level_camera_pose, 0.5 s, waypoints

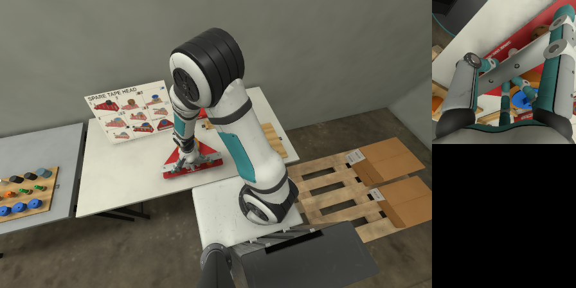R -128 809 345, 0 100 -1, -26 1 97, 35, tips 0 -28 146, 104 -34 137, 11 21 145, -11 21 145, -103 -33 138. Base. Head -15 61. Camera 1776, 0 87 49, 100 0 0
R468702336500600499474501597035t500500500i500500500m500500500r500500500l500500500 B500500500 E500500

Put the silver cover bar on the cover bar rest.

R468702336501600500474500597020t500526486i495502504m496480491r503479490l503501502
